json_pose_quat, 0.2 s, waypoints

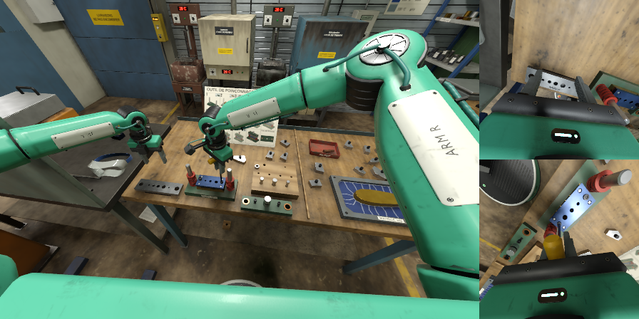R 535 103 149, -1 0 -100, 68 74 0, 19. L 596 395 114, -1 -1 -100, 8 -100 1, 68. Base. Head 3 46. Camera 136 7 616, 69 3 -72, 5 -100 0
{"right": {"position": [0.535, 0.103, 0.149], "rotation": [0.004, -0.363, -0.932, 0.001], "gripper": 0.019}, "left": {"position": [0.596, 0.395, 0.114], "rotation": [0.003, 0.999, 0.041, -0.003], "gripper": 0.068}, "base": [0.000, 0.000, 0.000], "head": [0.051, 0.798]}

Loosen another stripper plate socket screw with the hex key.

{"right": {"position": [0.537, 0.104, 0.147], "rotation": [0.004, 0.068, -0.998, -0.003], "gripper": 0.011}, "head": [0.068, 0.795]}
